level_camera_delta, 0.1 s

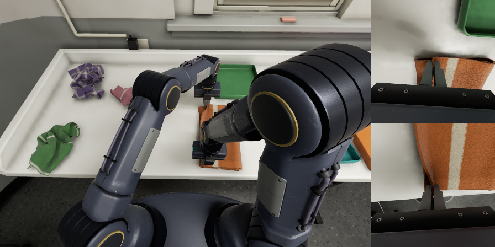R 74 640 253, -4 100 0, 100 4 -4, 3. L 100 643 541, 7 100 0, 100 -7 -4, 3. Base. Head 0 56. Camera 680, 0 83 56, 100 0 0

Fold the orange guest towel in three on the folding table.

R508487500500500493497 L505485499500500500499 B500500500 E500500
